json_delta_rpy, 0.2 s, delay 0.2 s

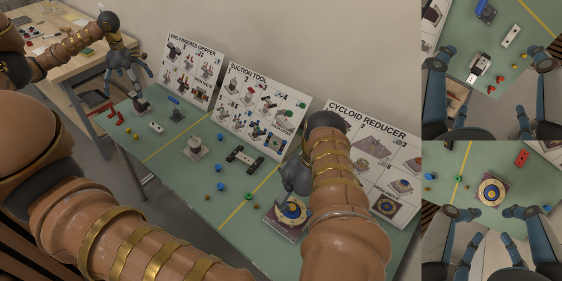R 584 -438 226, 1 0 -100, -12 -99 0, 70, tips 0 -45 179, 44 0 178, 0 45 179, -45 0 179. L 449 446 214, 0 0 -100, 0 -100 0, 195, tips 0 110 179, 110 0 179, 0 -110 179, -110 0 179. Base. Camera 184 -621 900, 37 57 -73, 81 -59 -6

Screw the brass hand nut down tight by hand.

{}
